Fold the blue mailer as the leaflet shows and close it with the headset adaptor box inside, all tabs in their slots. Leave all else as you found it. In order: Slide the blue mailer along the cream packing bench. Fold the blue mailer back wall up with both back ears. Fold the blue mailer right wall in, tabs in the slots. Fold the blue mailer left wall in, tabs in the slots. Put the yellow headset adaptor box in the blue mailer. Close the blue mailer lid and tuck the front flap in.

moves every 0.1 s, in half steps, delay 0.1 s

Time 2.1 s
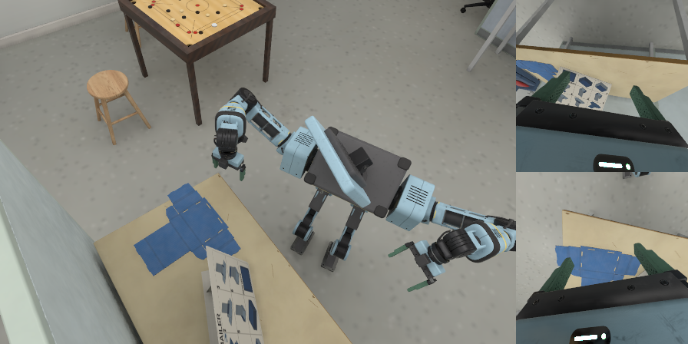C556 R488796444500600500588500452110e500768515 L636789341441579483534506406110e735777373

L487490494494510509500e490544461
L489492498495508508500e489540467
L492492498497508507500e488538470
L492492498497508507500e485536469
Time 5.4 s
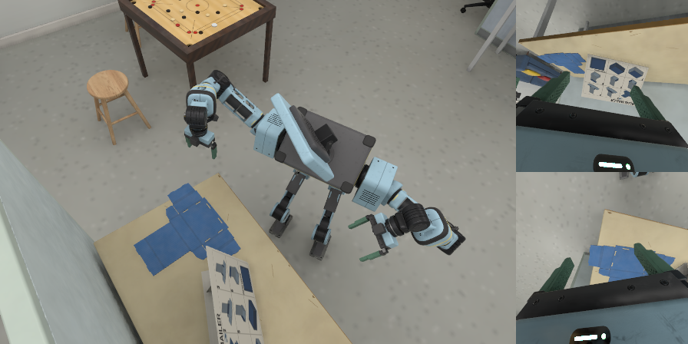C556 R457796471500600500588500452110e470768540 L599784367428569487518500402110e695801378

B492461500
B491461500
B491460500
B491460500
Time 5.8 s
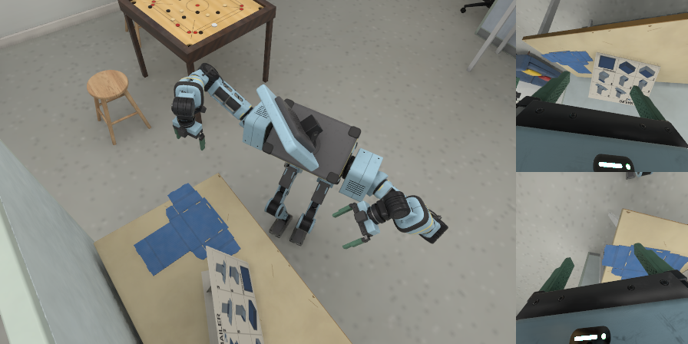C556 R444796482500600500588500452110e458768551 L586784378428569487518500402110e682801390

B491459500
B491459500
B491459500
B491460500
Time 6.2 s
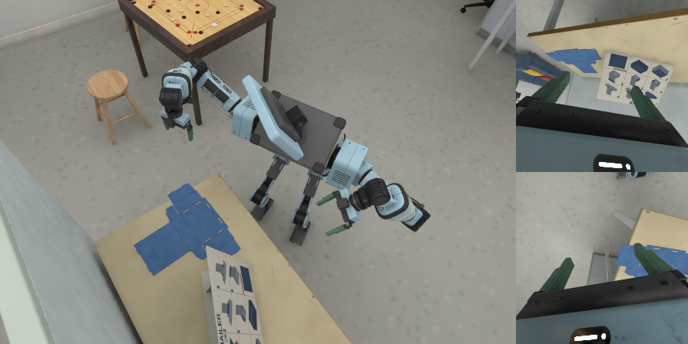C556 R431796494500600500588500452110e444768563 L573784390428569487518500402110e668801401

B492460501
B492461501
B492461500
B491462500
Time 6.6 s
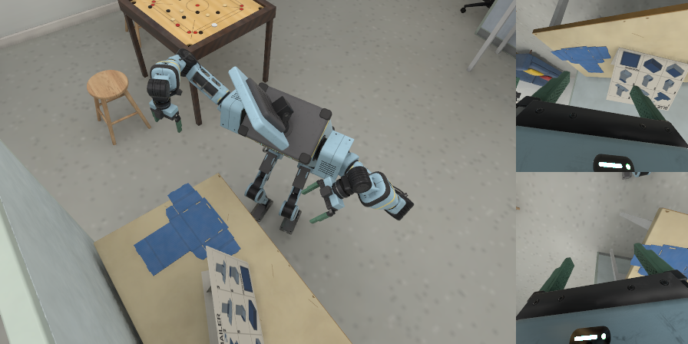C556 R418796505500600500588500452110e431768575 L560784401428569487518500402110e655801413

B491463500
B492464500
B493465500
B493467500
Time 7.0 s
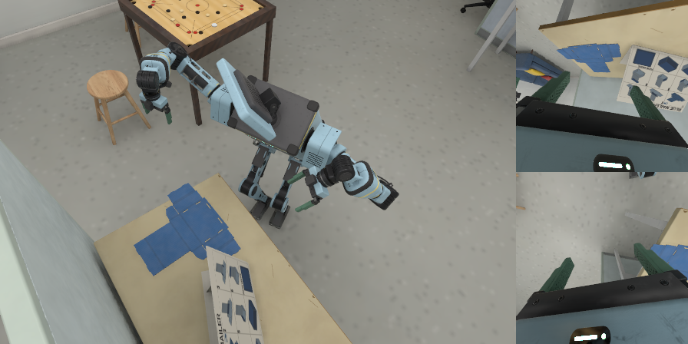C556 R405796516500600500588500452110e418768586 L548784412428569487518500402110e643801424

B493468500
B493470500
B494472500
B494474500
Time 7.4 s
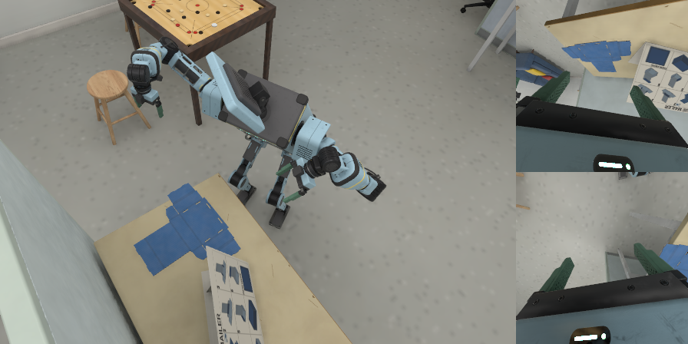C556 R395796525500600500588500452110e408768595 L537784421428569487518500402110e632801433

B495475500
B495477500
B496480500
B496482500
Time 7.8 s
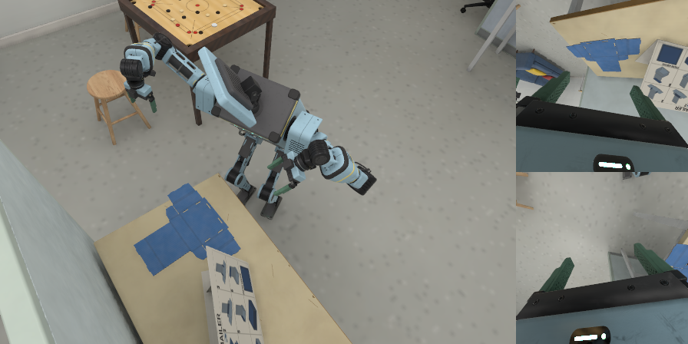C556 R387796532500600500588500452110e399768602 L529784428428569487518500402110e624801441

B496484501
B497487501
B498489500
B498492499
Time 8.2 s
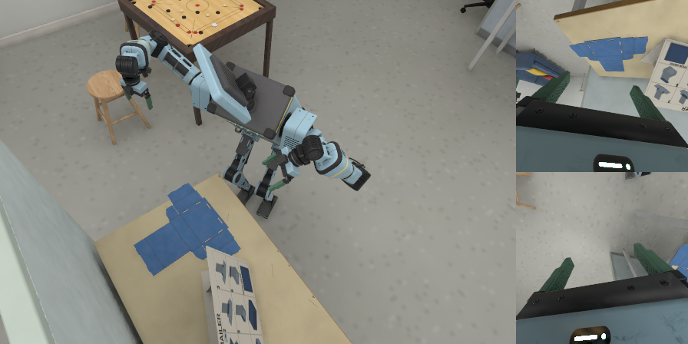C556 R382796536500600500588500452110e394768607 L524784433428569487518500402110e619801446

B499494500
B499497500
hold
hold
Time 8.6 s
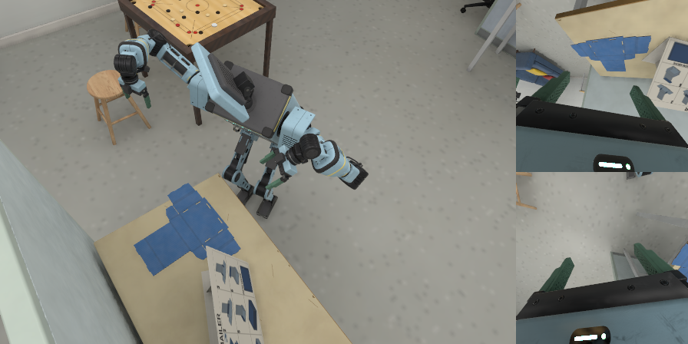C556 R380796538500600500588500452110e392768609 L523784434428569487518500402110e616801447

hold
hold
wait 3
L502500499
L502498496500498500500
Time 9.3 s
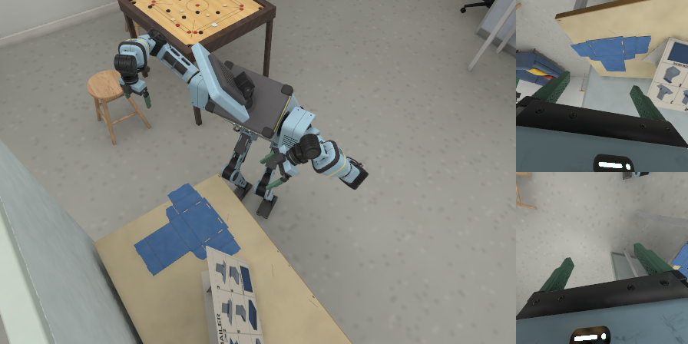C556 R381796537500600500588500452110e392768609 L523784434428569487518500402110e616801447

L502498496500496500500
L504498495499496498500e506492506
L506498494499494498500
L507496493498494501500
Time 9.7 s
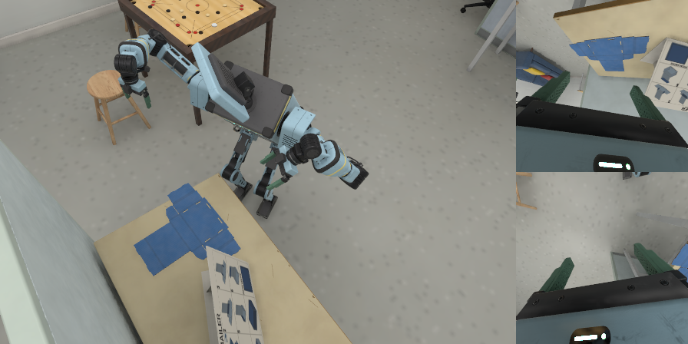C556 R380796537500600500588500452110e392768609 L523784433429569485520499402110e617800448

L506498491498492501500e512492511
L508496490500492500500
L510496489500492500500e513490513
L513496487498490501500
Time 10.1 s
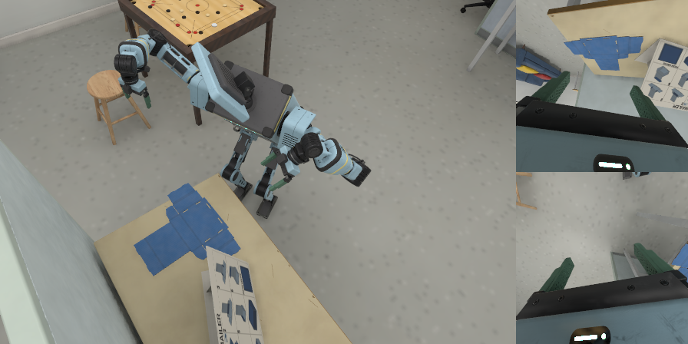C556 R381796537500600500588500452110e392768609 L525783431430569481525499403110e619798450

L515494486498488501500e517492515
L516494485498488501500
L518496484499486503500e520492520
L520498483499486503500
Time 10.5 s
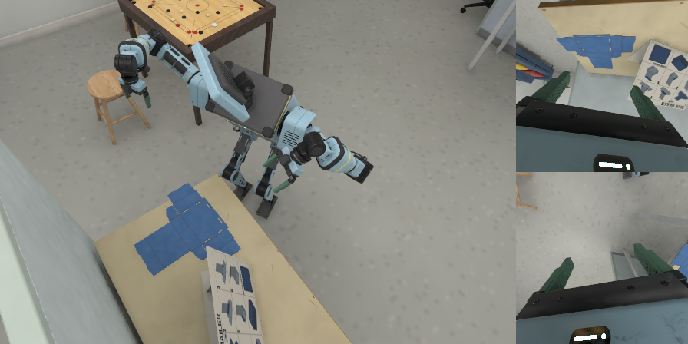C556 R381795537500600500588500452110e392768609 L528782428431568474533498406110e622796453

L524494482499486503500e517496520
L525494479500486504500
L527494478500484507500e519498523
L528496477500484507500
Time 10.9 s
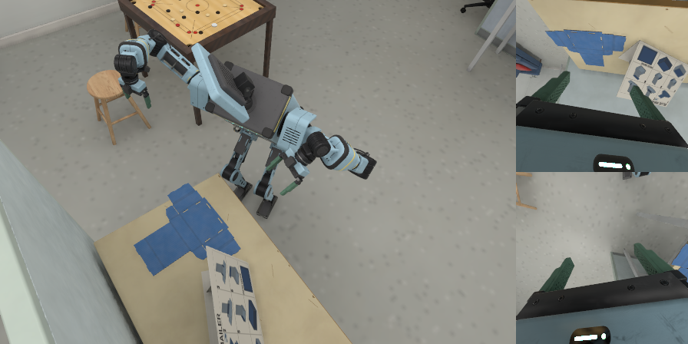C556 R381796537500600500588500452110e392768609 L533781424432566467543499410110e626796457

L530496481502484506500e521504522
L531498478503482508500
L533498477501482509500e521508525
L533502477502484511500
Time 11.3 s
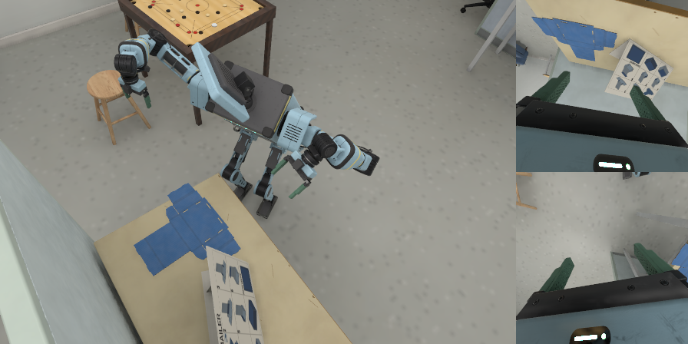C556 R380795537500600500588500452110e392768609 L539780420433562459554503416110e630797461

L534500479503484512500
L533506477506484513500
L531506478504486514500
L529506479504486514500
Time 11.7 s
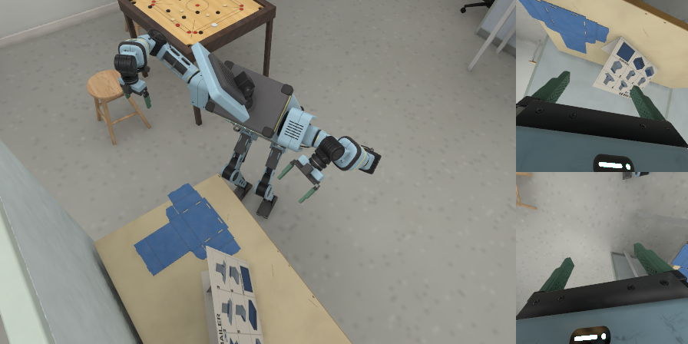C556 R380796537500600500588500452110e392768609 L546781415434558453563510423110e634800466

L527508478505488516500
L522510479506488517500e511528514
Re500504500 L519514478506490517500e505538504
L515514479506492517500
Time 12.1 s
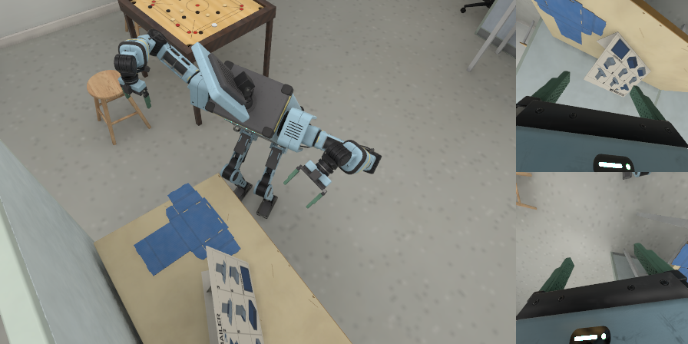C556 R380796537500600500588500452110e392768609 L552782410432552449568521430110e637806470

Re500496500 L508518476508492521500e498550497
L503532472511492524500
L493538471512494523500e487560487
L485540476512496516500e484548482
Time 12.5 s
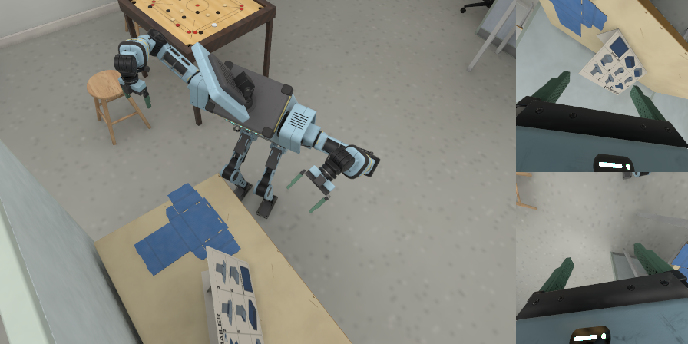C556 R380796538500600500588500452110e392768609 L554785406429546447569532435110e637814470

L478538481511498510500e483536480
L472544482511500507500e480536480
L467542485512500504500e476530477
L461548487513502501500e475530476
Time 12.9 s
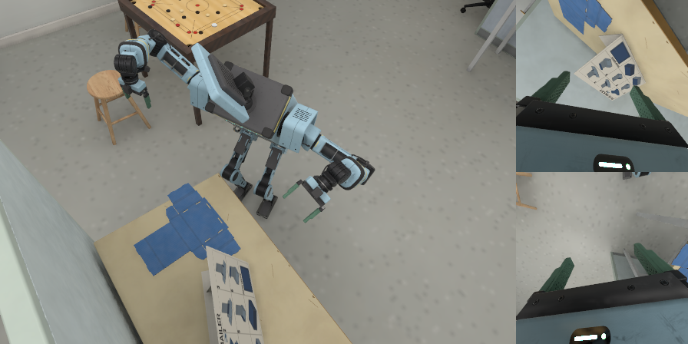C556 R380795538500600500588500452110e392768609 L550794401425544450566544440110e633823466

L456548490512504500500e474528474
L451546493511504498500e471524473
L446544497509504499500e467520471
L441542500508506497500e466518469
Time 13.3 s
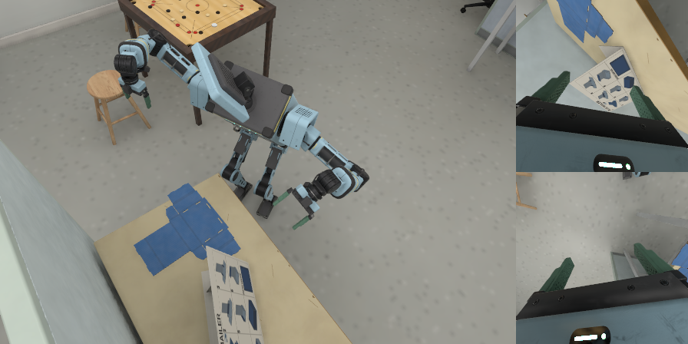C556 R380796537500600500588500452110e392768609 L540804399424548456565549442110e627828460

L437540505507508496500
L434534509506508494500
L434532511505508492500e462502467
L435528513504508491500e464496469
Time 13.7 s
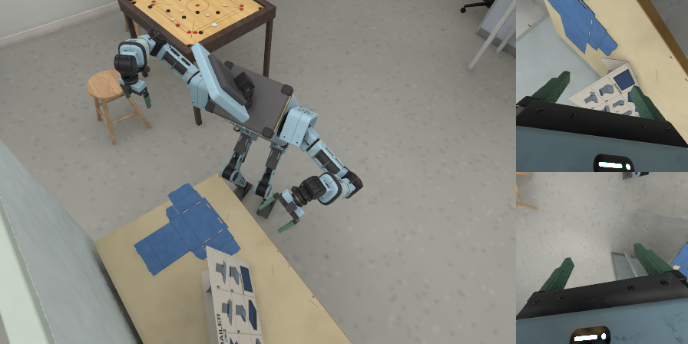C556 R381796537500600500588500452110e392768609 L527813400424553462564550442110e620832453

L436526515502510492500e465494470
L436524519502510492500e463492471
L437522521499508491500e463490471
L440520521497508488500e463486471
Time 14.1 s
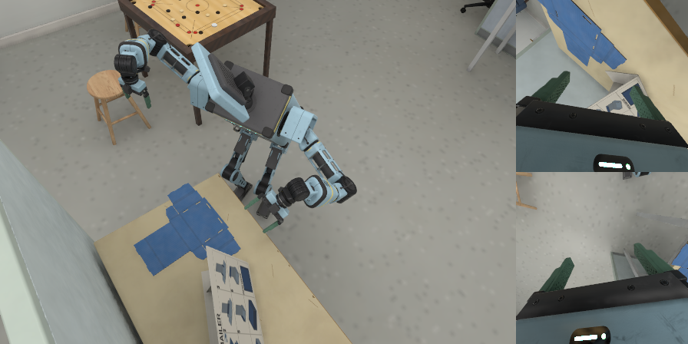C556 R381796537500600500588500452110e392768609 L513819403425559468563547439110e612831446

L443520522497510488500e464484473
L447518522495508489500e465480475
L452518521494508487500e467478478
L456516521494508487500e467476478
